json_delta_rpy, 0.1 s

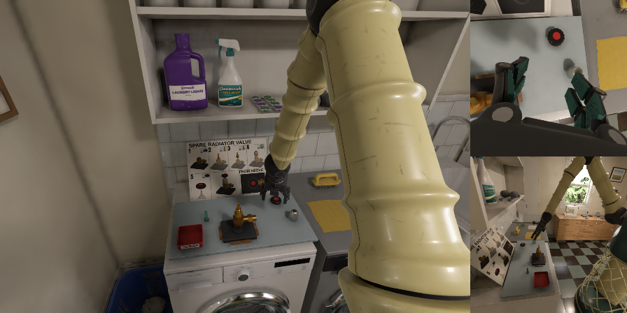R 666 -569 170, 30 -31 -90, -72 -70 0, 74. Camera 128 -47 760, 75 -46 -49, -52 -85 0

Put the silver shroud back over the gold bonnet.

{"arm": {"position": {"x": -1.9, "y": -6.7, "z": -4.2}, "rotation": {"roll": -0.9, "pitch": -0.6, "yaw": 0.4}, "grip": 0.67}}
